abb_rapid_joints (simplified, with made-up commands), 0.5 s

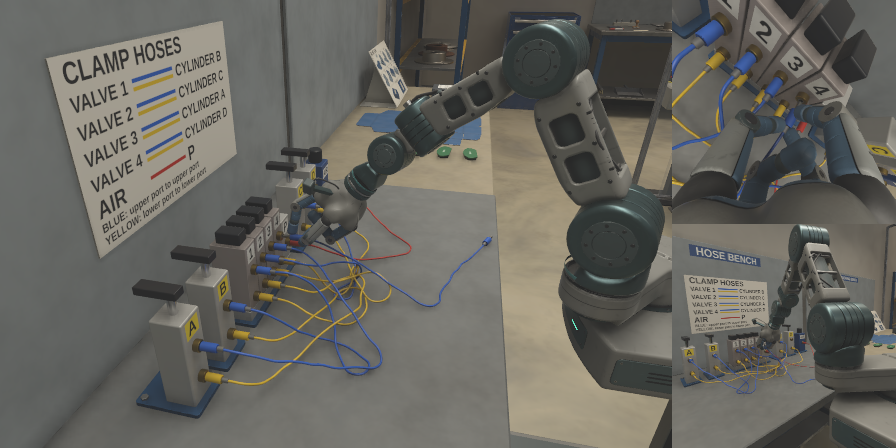R joints -49 71 24 111 -11 6 78, 680 -5 115, 64 -4 -77, -7 -100 0, 2, tips 0 -10 156, 32 0 161, 0 11 158, 23 0 99. Torso joints 576. Base. Camera 407 831 606, 22 -86 -46, -97 -24 -1
MoveAbsJ [-49.4,70.9,23.9,111.4,-11.3,5.9,77.9], v10, fine, tool0;
g_MoveTo 2.2;
Set_thumb [0.0,-10.4,155.7];
Set_index [31.5,0.0,160.6];
Set_middle [0.0,10.8,157.6];
Set_ring [23.4,0.0,98.7];
Set_torso [575.9];
Set_base [0.0,0.0,0.0];

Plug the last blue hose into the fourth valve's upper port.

MoveAbsJ [-49.0,70.2,24.6,110.4,-11.1,6.2,78.1], v20, fine, tool0;
g_MoveTo 0.0;
Set_thumb [0.0,-0.5,150.1];
Set_index [29.8,0.0,160.6];
Set_middle [0.0,-4.5,149.1];
Set_ring [23.4,0.0,99.0];
Set_base [-0.1,0.0,0.0];
